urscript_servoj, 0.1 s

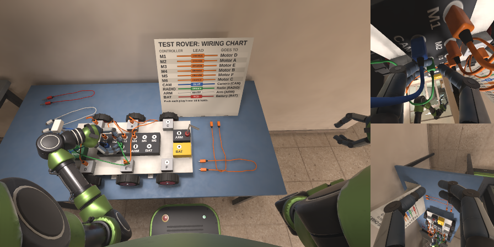R joints 70 15 119 66 -100 143, 375 -557 1086, 41 19 -89, -91 -4 -42, 24, tips 0 -22 145, 12 20 147, -12 20 146. L joints 40 -5 112 66 -95 148, 415 280 937, 3 -64 -76, 93 -26 26, 18, tips 0 20 145, 12 -9 144, -12 -22 146. Torso joints 658. Base. Head -1 60. Camera 99 -3 1647, 50 -1 -87, -3 -100 0
servoj([1.2220, 0.2562, 2.0774, 1.1551, -1.7521, 2.4954]) # right
rq_move(206) # right
set_thumb([0.000, -0.022, 0.145]) # right
set_index([0.012, 0.020, 0.147]) # right
set_middle([-0.012, 0.020, 0.146]) # right
servoj([0.7046, -0.0861, 1.9598, 1.1436, -1.6572, 2.5759]) # left
rq_move(218) # left
set_thumb([0.000, 0.020, 0.145]) # left
set_index([0.012, -0.009, 0.144]) # left
set_middle([-0.012, -0.022, 0.146]) # left
set_torso([0.658])
set_base([0.000, 0.000, 0.0000])
set_head([-0.0260, 1.0473])

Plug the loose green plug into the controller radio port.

set_thumb([0.000, -0.021, 0.145]) # right
rq_move(206) # left
set_thumb([0.000, 0.021, 0.146]) # left
set_index([0.012, -0.019, 0.146]) # left
set_middle([-0.012, -0.020, 0.147]) # left
set_base([0.000, 0.000, 0.0001])
